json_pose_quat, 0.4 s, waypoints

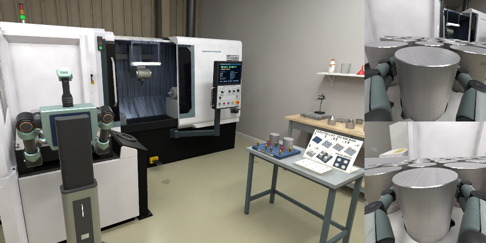R 732 -116 261, 88 45 15, 44 -90 8, 108, tips 0 -63 146, 12 62 147, -12 62 147. L 732 127 262, 89 -43 16, -42 -90 -8, 107, tips 0 63 145, 12 -61 146, -12 -62 147. Base. Camera -1629 166 926, 83 -50 -25, -51 -86 2
{"right": {"position": [0.732, -0.116, 0.261], "rotation": [0.148, -0.626, -0.175, -0.745], "gripper": 0.108, "thumb": [0.000, -0.063, 0.146], "index": [0.012, 0.062, 0.147], "middle": [-0.012, 0.062, 0.147]}, "left": {"position": [0.732, 0.127, 0.262], "rotation": [0.141, 0.626, -0.169, 0.748], "gripper": 0.107, "thumb": [0.000, 0.063, 0.145], "index": [0.012, -0.061, 0.146], "middle": [-0.012, -0.062, 0.147]}, "base": [0.000, 0.000, 0.000]}

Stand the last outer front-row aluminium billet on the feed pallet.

{"right": {"position": [0.739, -0.112, 0.262], "rotation": [0.147, -0.626, -0.175, -0.745], "gripper": 0.097, "thumb": [0.000, -0.058, 0.146], "index": [0.012, 0.057, 0.147], "middle": [-0.012, 0.058, 0.147]}, "left": {"position": [0.739, 0.123, 0.262], "gripper": 0.094, "thumb": [0.000, 0.055, 0.145], "index": [0.012, -0.056, 0.146], "middle": [-0.012, -0.057, 0.147]}}
